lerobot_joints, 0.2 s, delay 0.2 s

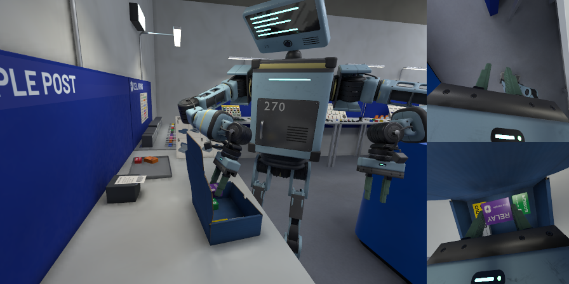R joints 74 29 -89 96 49 -93 117, 476 -171 121, 26 -28 -93, -74 -67 -1, 55. L joints 81 75 -103 133 52 -66 67, 327 323 139, 27 -1 -96, -1 -100 0, 30. Torso joints 518. Base. Camera 1091 87 460, -89 -39 -25, -41 91 3
{"right_j1.pos": 74.5, "right_j2.pos": 28.8, "right_j3.pos": -88.7, "right_j4.pos": 96.4, "right_j5.pos": 49.1, "right_j6.pos": -92.7, "right_j7.pos": 117.2, "right_grip.pos": 50, "left_j1.pos": 81.4, "left_j2.pos": 75.2, "left_j3.pos": -103.0, "left_j4.pos": 132.9, "left_j5.pos": 52.2, "left_j6.pos": -65.6, "left_j7.pos": 66.8, "left_grip.pos": 27, "t1.pos": 518.4, "forward.pos": 0.0, "left.pos": 0.0, "turn_left.pos": 0.0}

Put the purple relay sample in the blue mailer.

{"right_j1.pos": 68.8, "right_j2.pos": 26.7, "right_j3.pos": -90.6, "right_j4.pos": 90.0, "right_j5.pos": 43.8, "right_j6.pos": -86.7, "right_j7.pos": 116.9, "right_grip.pos": 46, "left_j1.pos": 81.4, "left_j2.pos": 75.2, "left_j3.pos": -103.0, "left_j4.pos": 132.9, "left_j5.pos": 52.2, "left_j6.pos": -65.5, "left_j7.pos": 66.8, "left_grip.pos": 27, "t1.pos": 518.4, "forward.pos": 0.1, "left.pos": 0.0, "turn_left.pos": 0.0}
